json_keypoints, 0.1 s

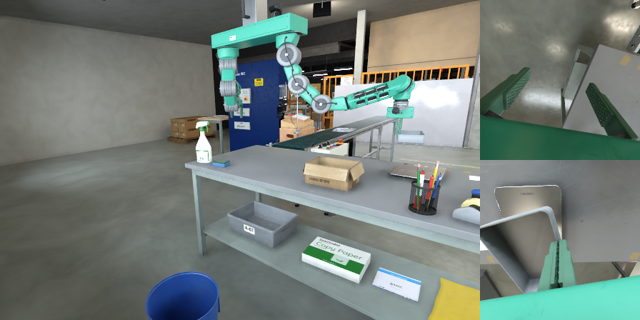R 190 -754 878, 0 0 -100, -23 97 0, 2. L 321 495 934, 0 0 -100, 0 -100 0, 104. Base. Camera -1284 -1055 1102, 70 67 -24, 68 -73 -4
{"right": {"points": [190.3, -753.2, 998.3, 192.6, -764.2, 878.4, 187.6, -743.0, 878.3]}, "left": {"points": [321.4, 494.7, 1054.3, 321.4, 432.7, 934.3, 321.5, 556.7, 934.3]}, "base": [0.0, 0.0, 0.000]}

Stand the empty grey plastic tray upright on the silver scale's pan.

{"right": {"points": [186.7, -773.5, 984.3, 187.9, -783.7, 864.4, 185.0, -764.0, 864.3]}, "left": {"points": [321.2, 494.5, 1054.1, 321.2, 432.5, 934.1, 321.2, 556.5, 934.1]}}
